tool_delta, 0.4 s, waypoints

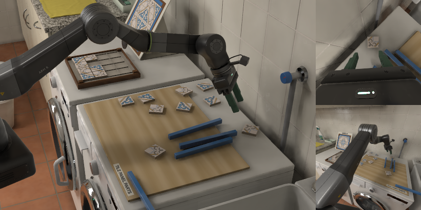R 259 840 1329, 43 89 -16, -34 0 -94, 62. Base. Camera 928, -1 54 84, 100 1 0

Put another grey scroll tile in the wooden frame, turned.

R539523549497505506500
